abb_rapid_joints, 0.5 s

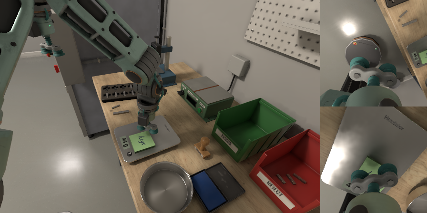R joints 136 -9 -34 117 -32 -24 -8, 464 -364 61, 0 0 -100, 0 -100 0, 40. L joints 152 -7 55 88 45 -62 11, 457 -46 290, 0 0 -100, 0 -100 0, 40. Torso joints 673. Camera 84 -516 501, 75 22 -63, 32 -95 5
T_ROB_R: MoveAbsJ [135.8,-8.5,-34.5,116.9,-31.8,-23.5,-7.6], vmax, fine, tool0;
T_ROB_R: g_MoveTo 40.0;
T_ROB_L: MoveAbsJ [151.6,-6.8,54.8,88.1,44.8,-62.2,11.4], vmax, fine, tool0;
T_ROB_L: g_MoveTo 40.0;
Set_torso [673.3];

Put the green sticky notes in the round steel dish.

T_ROB_R: MoveAbsJ [135.2,-9.9,-34.2,123.0,-31.5,-17.9,-9.5], vmax, fine, tool0;
T_ROB_L: MoveAbsJ [151.6,-6.9,54.7,88.0,44.8,-62.3,11.3], vmax, fine, tool0;
